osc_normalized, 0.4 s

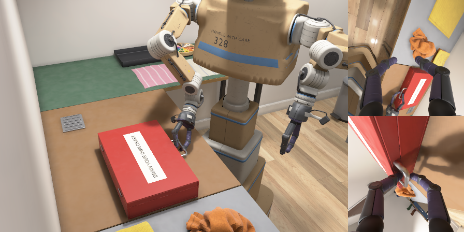R 432 -51 64, 82 21 -54, -58 39 -72, 15, tips 0 -15 145, 0 16 147. L 452 352 246, 43 -4 -90, 89 -10 44, 40, tips 0 28 146, 0 -28 147. Base. Camera 1334 498 905, -70 -45 -55, -54 84 1

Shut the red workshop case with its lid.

[-0.072, 0.042, 0.087, 0.000, 0.000, 0.000, 0.69, 0.000, -0.011, 0.005, 0.000, 0.000, 0.000, 0.000, 0.000, 0.000, 0.000, 0.000, 0.000, 0.37, 0.000, 0.000, 0.000, 0.000, 0.000, 0.000, 0.000, 0.000, 0.000]
